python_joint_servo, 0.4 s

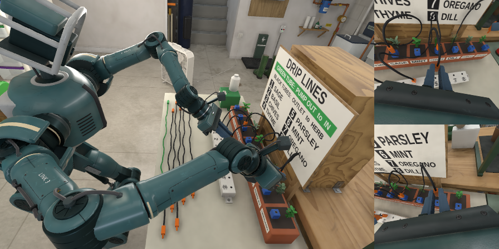R joints 108 43 -103 75 -91 42 15, 705 -238 993, 76 26 -60, 34 -94 3, 11. L joints 115 10 -113 88 -116 52 75, 610 -46 946, 75 -21 -63, -31 -95 -5, 11. Torso joints 250. Base. Camera 429 -582 1435, 4 77 -64, 100 -1 6
right.servo_j([1.888, 0.752, -1.792, 1.302, -1.594, 0.729, 0.269])
right.gripper.move(0.011)
left.servo_j([2.006, 0.173, -1.969, 1.529, -2.030, 0.907, 1.311])
left.gripper.move(0.011)
torso.move(0.250)
base.move(0.000, 0.000, 0.000)

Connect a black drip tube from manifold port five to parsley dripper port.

right.servo_j([1.856, 0.779, -1.859, 1.366, -1.696, 0.598, 0.417])
right.gripper.move(0.000)
left.servo_j([1.897, 0.163, -2.015, 1.583, -2.309, 0.917, 1.596])
left.gripper.move(0.000)
